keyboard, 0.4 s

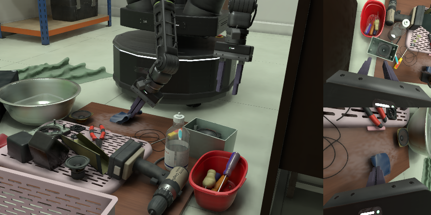R -95 565 1257, -49 84 23, -77 -54 34, 3. L 220 381 1057, -10 98 -18, -89 0 46, 40. Camera 615, 1 39 92, 100 -3 0

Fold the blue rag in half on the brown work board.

R> d11 f13 s4 i1 j2
